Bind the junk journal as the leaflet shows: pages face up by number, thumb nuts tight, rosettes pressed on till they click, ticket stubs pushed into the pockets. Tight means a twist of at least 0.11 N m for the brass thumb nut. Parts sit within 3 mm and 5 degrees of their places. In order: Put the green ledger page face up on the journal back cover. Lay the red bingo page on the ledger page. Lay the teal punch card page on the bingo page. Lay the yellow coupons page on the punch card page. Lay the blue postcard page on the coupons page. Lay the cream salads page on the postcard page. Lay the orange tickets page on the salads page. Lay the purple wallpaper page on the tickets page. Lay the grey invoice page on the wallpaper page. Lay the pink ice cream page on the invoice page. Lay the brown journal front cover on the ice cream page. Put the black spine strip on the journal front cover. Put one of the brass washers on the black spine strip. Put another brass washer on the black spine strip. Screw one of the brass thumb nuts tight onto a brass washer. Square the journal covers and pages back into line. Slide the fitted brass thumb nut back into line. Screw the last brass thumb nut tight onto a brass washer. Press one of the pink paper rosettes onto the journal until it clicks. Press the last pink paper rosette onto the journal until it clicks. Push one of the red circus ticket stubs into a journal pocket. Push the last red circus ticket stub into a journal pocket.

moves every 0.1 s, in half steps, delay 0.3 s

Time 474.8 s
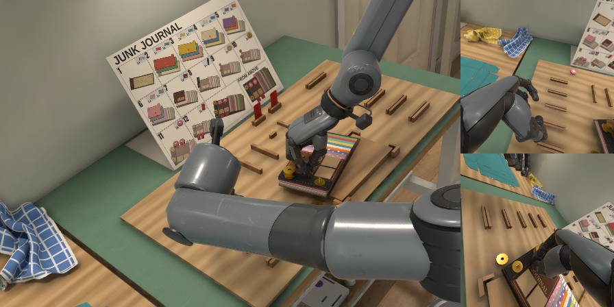C537 R517678463500600498400500507000t516545622i524552625m506552623r486542556e591557480 L475660418545576546589460480018t517478607i526430609m506456575r487460567e541597334

hold
R501500497
hold
R502500499
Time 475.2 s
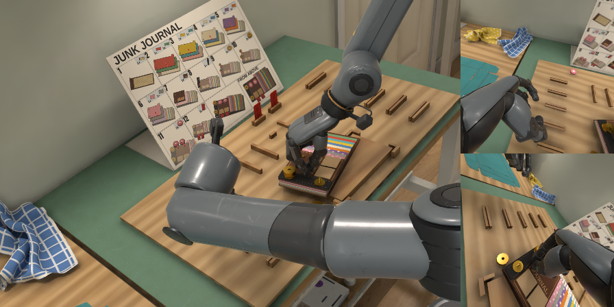C537 R517678462500600498400500506000t516545622i524552625m506552623r486543557e591557480 L475660418545577546589460480018t517478607i526430609m506456575r487460567e541597334

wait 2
Rt503515494m500495498
Rt502504497i500498498m500503500r500499502
Rt501485501i501513501m500515502r500497506
Rt501474502i502522500m500519502r500499507
Rt500474502m500519501r500499506
Ri501513499m500515500r500500505
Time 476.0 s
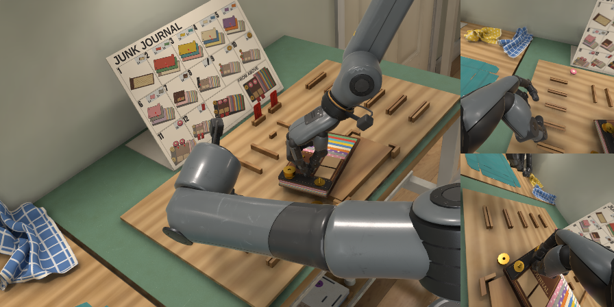C537 R517678462500600498400500506000t516544622i524554625m506554623r487542558e591557480 L475660418545577546589460480018t517478607i526430609m506456575r487460567e542597334

Rm500511500r500499503
Rm500508500
hold
hold
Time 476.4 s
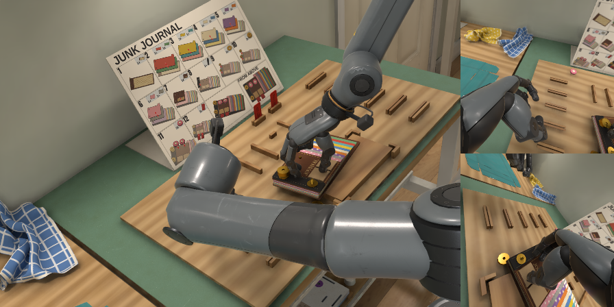C537 R517678462500600498400500506040t516519624i526575625m506575624r487541566e591557480 L475660418545577546589460480018t517478607i526430609m506456575r487460567e542597334

hold
Rm500500501
Rm500499501
Rm500498501
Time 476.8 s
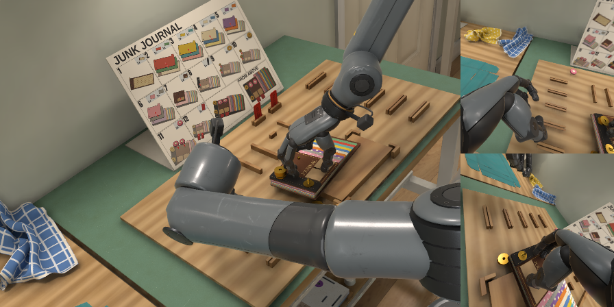C537 R517678462500600498400500506044t516517624i526576625m506580624r487540567e591557480 L475660418545577546589460480018t517478607i526430609m506456575r487460567e542597334

Rm500497500
Rm500497500
hold
Rm500498500
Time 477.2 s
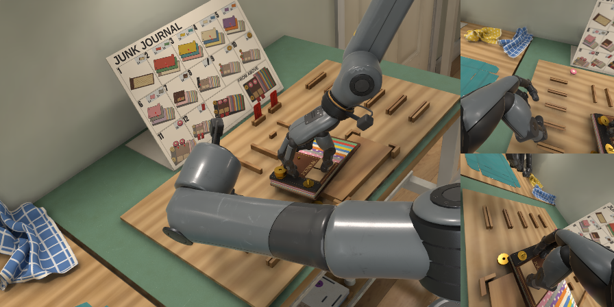C537 R517678462500600498400500506044t516517624i526576625m506579625r487540567e591557480 L475660418545577546589460480018t517478607i526430609m506456575r487460567e542597334

R499500503m500499500
hold
hold
hold
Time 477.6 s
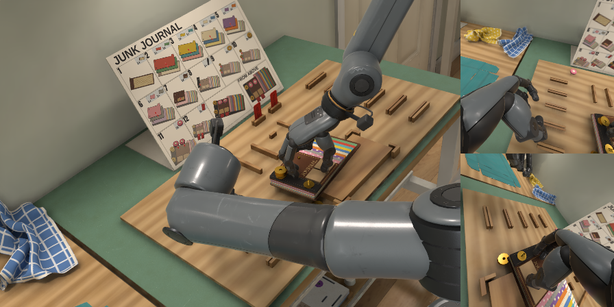C537 R517678462500600498400500506042t516517624i526576625m506576625r487540567e591557480 L475660418545577546589460480018t517478607i526430609m506456575r487460567e542597334

R500498500
R500494500
R500488500e508494504
R501484502
R501478502
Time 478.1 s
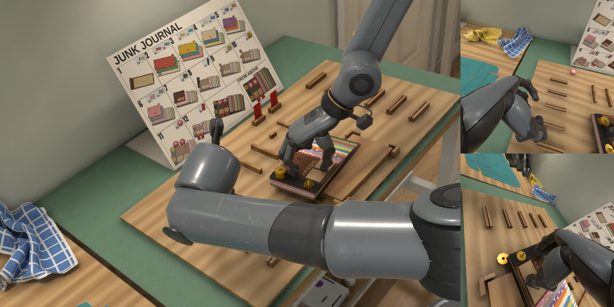C537 R517677462500600498400500506042t516517624i526576625m506576625r487540567e591557480 L475660418545577546589460480018t517478607i526430609m506456575r487460567e542597334

R501474502
R502472499e518484505
R500472500500498500500
R500474500500492500500
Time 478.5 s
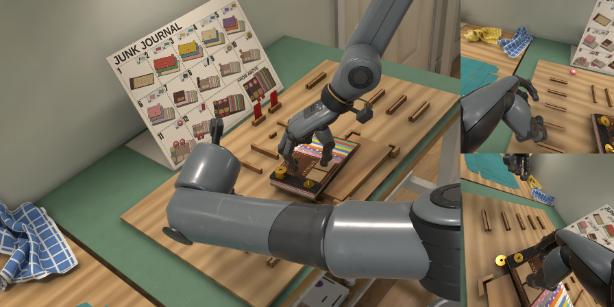C537 R517673463500600498400500506042t516517624i526576625m506576625r487540567e594554480 L475660418545577546589460480018t517478607i526430609m506456575r487460567e542597334

R501480502500486500500
R501486502500478500500
R499492503500474500500
R498496504500470500500
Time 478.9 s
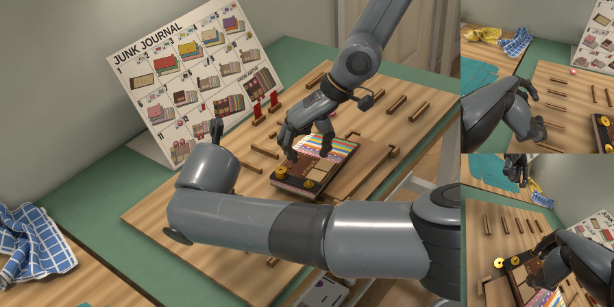C537 R517667462500600498400500500042t516517624i526576625m506576625r487540567e597552484 L475660418545576546589460480018t517478607i526430609m506456575r487460567e541596334

R497498502500466500500
R498498501500464500500
R499498503500464500500
R499498503499464498500
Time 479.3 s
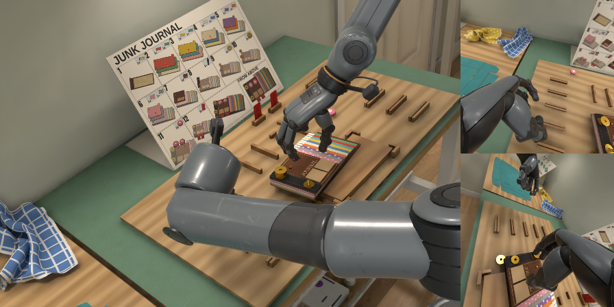C537 R517666463500600499402500478042t516517624i526576625m506576625r487540567e596555498 L475660418545577546589460480018t517478607i526430609m506456575r487460567e542596334

R499498506499464498500
R498498504500466500500
R499498503498466501500
R499498503498464501500
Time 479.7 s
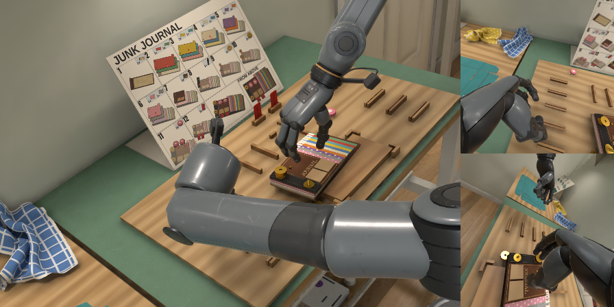C537 R517666463501600499414500449042t516517624i526576625m506576625r487540567e596561513 L475660418545577546589460480018t517478607i526430609m506456575r487460567e542596334

R499500503499464498500
R499500503499464498500
R499498503500466500500
R499498503500466500500
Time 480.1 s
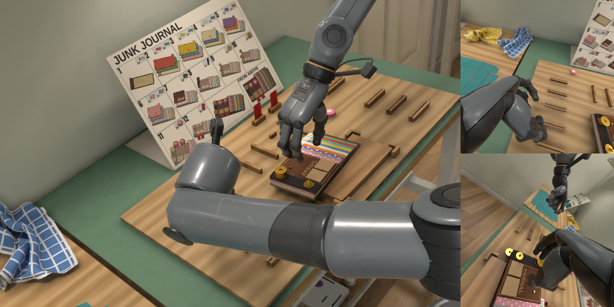C537 R517666464501600499428500431042t516517624i526576625m506576625r487540567e595570523 L475660418545577546589460480018t517478607i526430609m506456575r487460567e542596334

R499498503500464500500
R499498503500464500500
R498498501499466498500
R498500501499466498500
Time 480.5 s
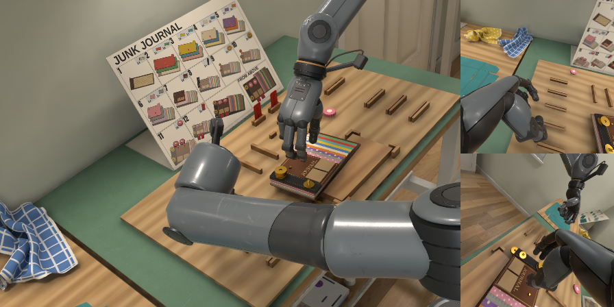C537 R517665464501600500449500414042t516517624i526576625m506576625r487540567e593577528 L475660418545577546589460480018t517478607i526430609m506456575r487460567e542596334

R498502501500464500500
R499500503500464500500
R499500503500464500500
R498500501500464500500
